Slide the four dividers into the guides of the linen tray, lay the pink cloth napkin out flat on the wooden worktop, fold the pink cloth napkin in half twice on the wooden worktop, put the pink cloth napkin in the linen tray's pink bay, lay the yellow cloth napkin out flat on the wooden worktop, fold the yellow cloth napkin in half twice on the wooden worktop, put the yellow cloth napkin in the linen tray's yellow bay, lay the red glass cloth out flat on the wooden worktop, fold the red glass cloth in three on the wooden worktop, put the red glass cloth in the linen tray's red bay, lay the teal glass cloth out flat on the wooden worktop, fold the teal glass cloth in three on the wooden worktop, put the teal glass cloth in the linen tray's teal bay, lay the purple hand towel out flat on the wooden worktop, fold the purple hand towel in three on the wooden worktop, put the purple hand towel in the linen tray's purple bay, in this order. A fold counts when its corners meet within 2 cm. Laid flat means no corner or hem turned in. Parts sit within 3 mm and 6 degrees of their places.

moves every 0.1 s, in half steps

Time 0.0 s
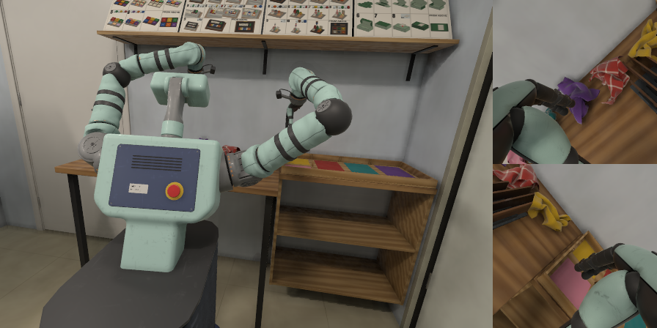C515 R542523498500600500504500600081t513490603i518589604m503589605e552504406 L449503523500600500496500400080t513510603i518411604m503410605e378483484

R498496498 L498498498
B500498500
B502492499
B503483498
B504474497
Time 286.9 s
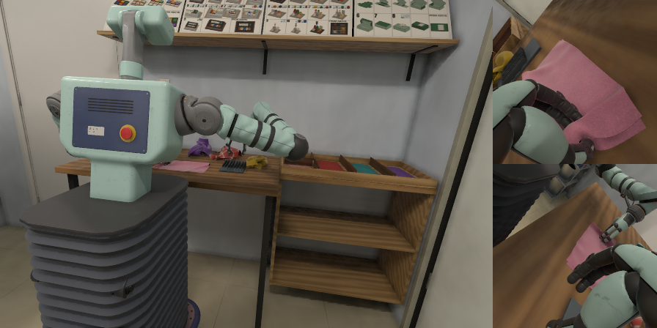C515 R489554514500600500401500514044t512511604i518567605m503568605e539533450 L395581545501600500401501516020t513472602i518441604m503438604e317557508

Lt500507502i500498501m500500501
Lt499511502i500495501m500497501
Lt499512502i500494501
L498502498t499510501i500494501m500496501
Lt500509501i500495501
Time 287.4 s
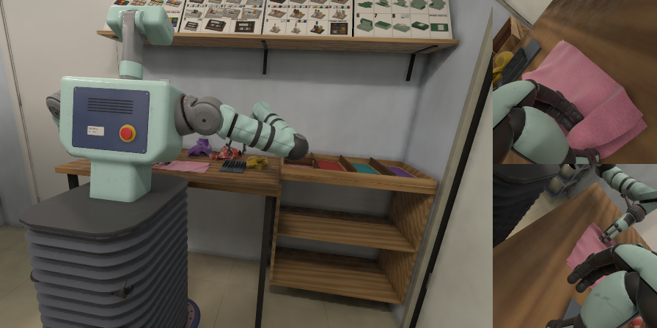C515 R489554514500600500401500514044t512511604i518567605m503568605e539533450 L395581545501600500401501516033t512482604i518437605m503436605e317557509

Li500496501
L498502500t501506500i500496500
L498500500
L502500498t500501500
Lt500495500i500502500m500501500
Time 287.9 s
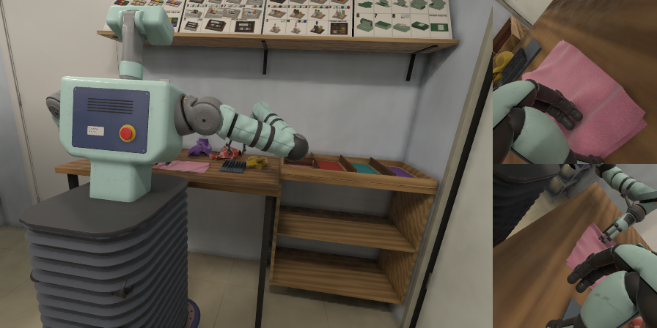C515 R489554514500600500401500514044t512511604i518567605m503568605e539533450 L395581545501600500401501516042t513490605i518434605m503435605e317557509

Lt501483498i500510499m500504500
Lt500495500i500503500m500502500
Lt500491498i500506499m500504499
Lt501486496i500511498m500507499
L498502500t501488497i500509498m500506499
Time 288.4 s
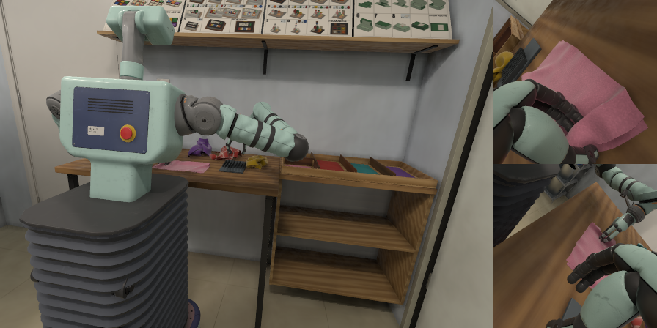C515 R489554514500600500401500514044t512511604i518567605m503568605e539533450 L396581545501600500401501516020t513475603i518443604m503441604e317557509

Lt500496500i500504500m500504500
Lt499502502
Lt499505502i500499501
L498500498m500501501
L500500498
L502502498t500502501
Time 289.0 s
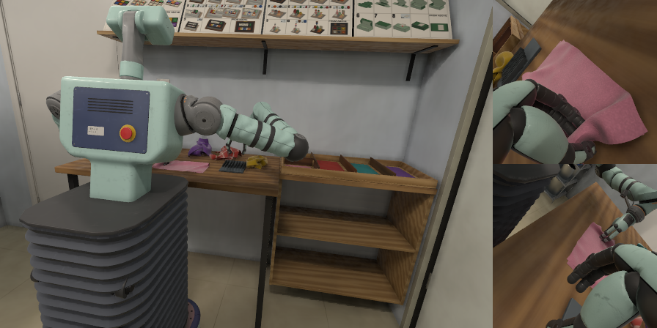C515 R489554514500600500401500514044t512511604i518567605m503568605e539533450 L396581545501600500401501516014t513474603i518447604m503445604e318558509

Lt500502501i500498501
L500500498t500504501i500495501m500497501
Lt500506501i500493501m500494501
Lt500507501i500493501m500494501
Lt500507500i500494501m500494501
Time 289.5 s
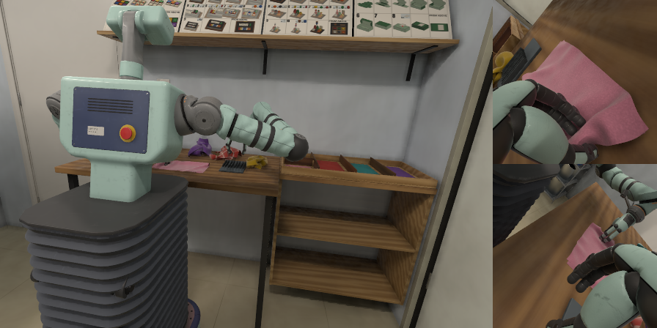C515 R489554514500600500401500514044t512511604i518567605m503568605e539533450 L396581545501600500401501516022t513477604i518443605m503443605e318557509

Lt500506500i500495501
Lt500505500i500495501m500496501
Lt500501500
L500500498i501495501m500497501
L504500498t500499500
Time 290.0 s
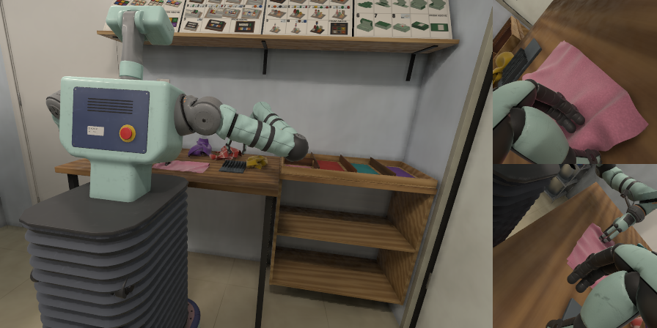C515 R489554514500600500401500514044t512511604i518567605m503568605e539533450 L396581545501600500401501516030t513483604i518440605m503439605e318557509

Lt500497500i500501500m501500500
Lt501489498i500507498m500504499
Lt500497500i500503500m500501500
Lt501489497i500508498m500504499
Lt501483494i499512496m500507498
